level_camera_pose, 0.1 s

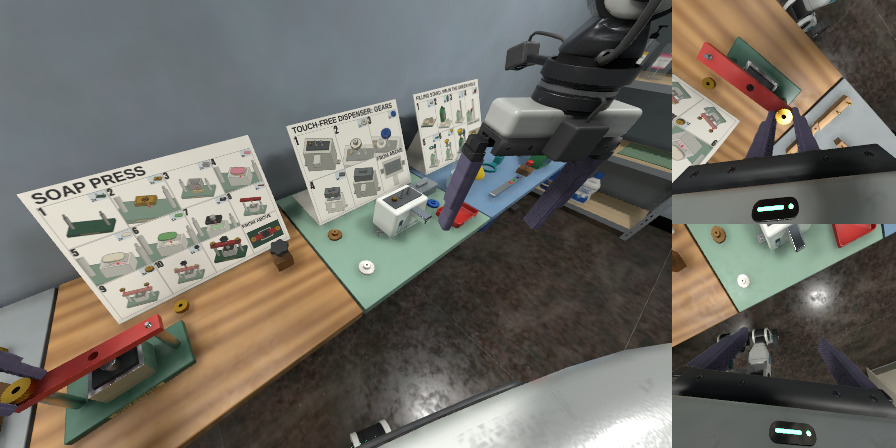R 239 241 257, 0 100 0, 100 0 2, 128. L -436 377 64, -1 100 0, -7 0 -100, 29. Base. Camera 1287, 0 70 72, 100 0 0
R560560314500600500600500502128 L391594266499600500493500400029 B500500500

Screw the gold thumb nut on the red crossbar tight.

L391594266500600500455500411000
